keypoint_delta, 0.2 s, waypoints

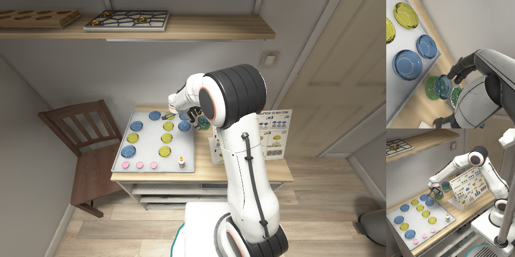R 28 697 642, 45 89 -2, -5 4 100, 97, tips 22 7 176, 34 126 178, 9 126 178, -14 57 94, -31 56 84. Base. Head 0 50. Camera 828, 0 77 64, 100 0 0

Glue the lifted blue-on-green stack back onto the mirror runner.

R517496515467512491498504500t500500500i500500500m500500500r500501499l500500500 B500500500
